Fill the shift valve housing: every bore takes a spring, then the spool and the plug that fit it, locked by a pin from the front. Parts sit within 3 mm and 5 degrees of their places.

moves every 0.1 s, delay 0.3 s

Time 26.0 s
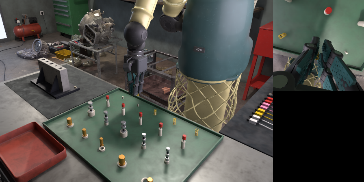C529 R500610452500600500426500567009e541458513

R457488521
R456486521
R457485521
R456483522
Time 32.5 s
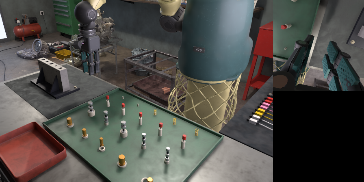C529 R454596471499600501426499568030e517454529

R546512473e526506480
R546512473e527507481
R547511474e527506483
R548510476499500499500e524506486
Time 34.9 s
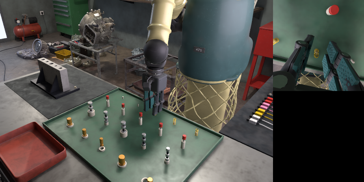C529 R518622435500600500426500567030e538466503

hold
R500499500500500500477
R501500500
hold
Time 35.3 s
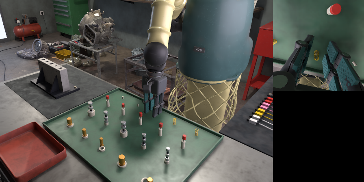C529 R518624435500600500426500567030e538468502

hold
hold
hold
R500499500
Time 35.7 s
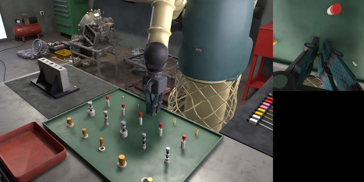C529 R518624435500600500426500568009e538468502

R500496500
R501491500
R501483500
R500478499
R499477499
R499481500
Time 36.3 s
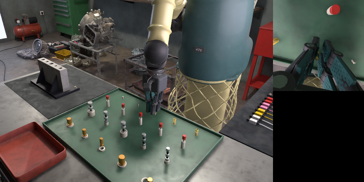C529 R518621435500600500426500567009e538467503

R499487500
R500493500
R500497500
hold
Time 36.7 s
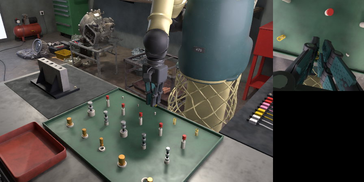C529 R518612435500600500426500568009e540462508

hold
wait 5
R496500503
R491500505
R482499510
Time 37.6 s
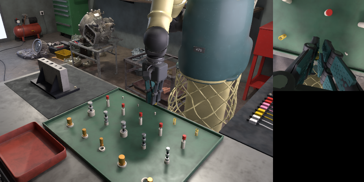C529 R518611435500600500426500568009e540461509

R473498515
R464494520
R459491523
R455487524
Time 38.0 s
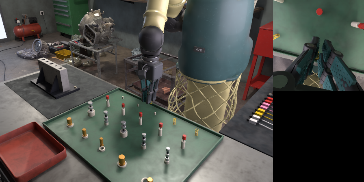C529 R512611438500600500426500567009e537460510

R454485525
R454485525
R453486524
R454486522
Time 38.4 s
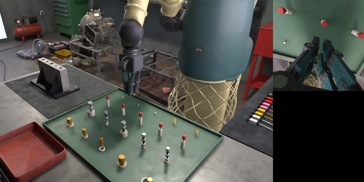C529 R494606448500600500426500567009e526457518

R455486521
R455486522
R456487524
R455487525
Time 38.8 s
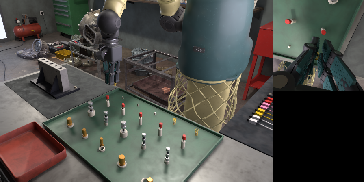C529 R474600458500600500426500567009e515455529

R453485524
R453485523
R454488524
R453493524e474506521
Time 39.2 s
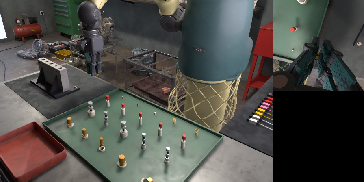C529 R454594469500600500426500567009e505454539

R453497524
R453500525
R456500525
R456500524
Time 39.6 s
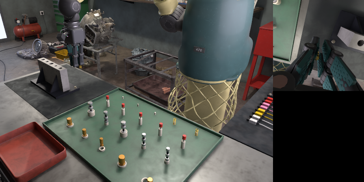C529 R433590480500600500426500567009e494455550

R456500524
R458500521
R463500518
R471501514
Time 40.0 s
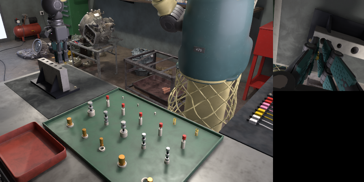C529 R413590490500600500426500567009e483459557

R477502511
R485503508
R491503505
R497501502
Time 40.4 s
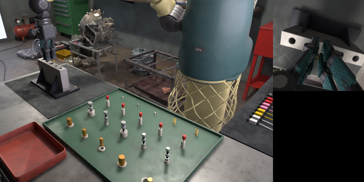C529 R398591498500600500426500567009e474464562

hold
R501499500
hold
hold
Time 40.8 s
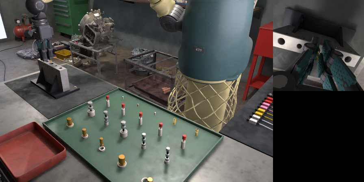C529 R394592500500600500426500568009e472466563

R500502499501500501500
R501504499
R501506499501500501500
R500507500
R501509500
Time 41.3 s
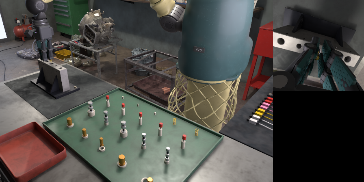C529 R394592500499600501426499568009e472466562

R501509500
R501507500
R501504500
hold
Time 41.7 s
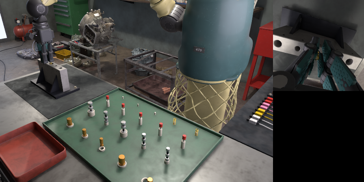C529 R394596500498600502426498567009e471467560

R501500500
hold
hold
R501499500500500500521
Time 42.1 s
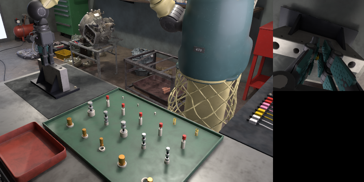C529 R394598500498600501426498567009e471468559

hold
hold
hold
R501496499
R503490499
